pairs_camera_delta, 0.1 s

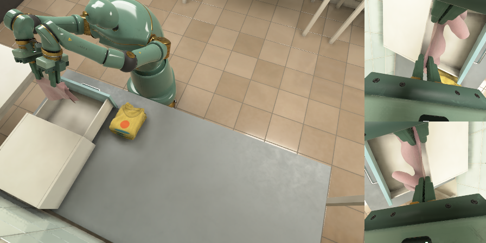R -613 -195 890, -3 83 56, -32 52 -79, 2. L -535 -162 874, -29 74 60, 33 -51 79, 9. Base. Camera 1060, -2 -39 -92

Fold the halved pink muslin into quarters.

R: position x=+0 y=-3 z=-3 rotation rx=-0.5 ry=-0.7 rz=+0.2 grip=-2 | L: position x=+1 y=-3 z=-3 rotation rx=-0.4 ry=-0.1 rz=+0.1 grip=-4
